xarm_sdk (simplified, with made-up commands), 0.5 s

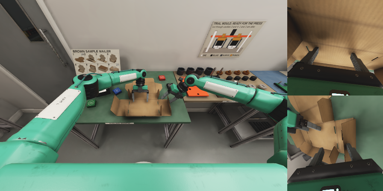R 564 -166 92, -1 55 -84, 1 -84 -55, 70. L 618 25 18, -49 0 -87, -1 -100 0, 100. Base. Head 0 48. Camera 130 -1 617, 67 0 -74, 0 -100 0
right.set_servo_cartesian([564.3, -166.4, 92.2, -146.9, 0.1, 1.0])
right.set_gripper_position(543)
left.set_servo_cartesian([617.9, 25.4, 17.9, 180.0, 29.6, -0.6])
left.set_gripper_position(771)
base.move(0.0, 0.0, 0.0)
head.move(0.0, 48.0)

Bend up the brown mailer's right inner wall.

right.set_servo_cartesian([564.5, -141.0, 59.8, -144.8, 0.2, 1.0])
right.set_gripper_position(466)
left.set_servo_cartesian([614.4, 26.1, 5.9, 180.1, 30.1, 0.0])
left.set_gripper_position(772)
base.move(0.1, -0.2, 0.0)
